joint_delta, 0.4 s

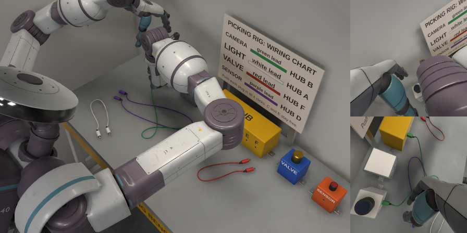R joints 128 12 -91 94 -83 81 7, 692 223 124, 16 70 -70, -21 -67 -71, 10, tips 21 37 154, 23 80 155, 9 54 92. L joints 118 54 -56 113 68 -98 51, 723 242 305, 0 0 -100, -100 0 0, 119, tips 22 14 152, 30 -130 154, 6 -130 154. Torso joints 360. Base. Camera -36 -740 1209, 44 50 -74, 75 -66 0

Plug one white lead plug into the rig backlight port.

R521469486478514554486500t500500500i500500500m500500500 B500500500
